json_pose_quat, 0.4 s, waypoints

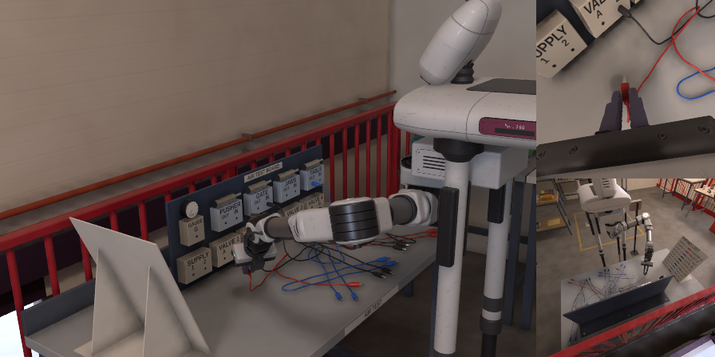R 682 175 92, 54 -35 -77, -53 -85 1, 12. Base. Camera -361 1349 824, 61 -74 -29, -78 -62 -4
{"arm": {"position": [0.682, 0.175, 0.092], "rotation": [0.099, 0.904, -0.258, 0.326], "gripper": 0.012}, "base": [0.000, 0.000, 0.000]}

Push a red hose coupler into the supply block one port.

{"arm": {"position": [0.745, 0.224, 0.081], "rotation": [0.016, 0.938, -0.046, 0.342], "gripper": 0.000}}
